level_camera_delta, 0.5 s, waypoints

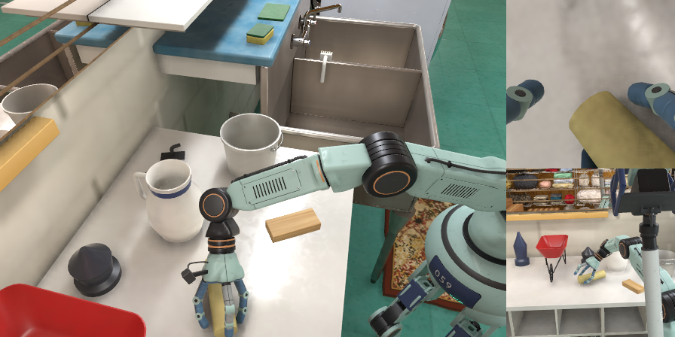R -71 786 348, 3 70 -72, -27 69 67, 76, tips 0 -51 147, 38 22 149, -38 22 149. Camera 832, -1 69 72, 100 1 0

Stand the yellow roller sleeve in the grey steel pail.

R500500500501501501490t500500500i493496500m507496500
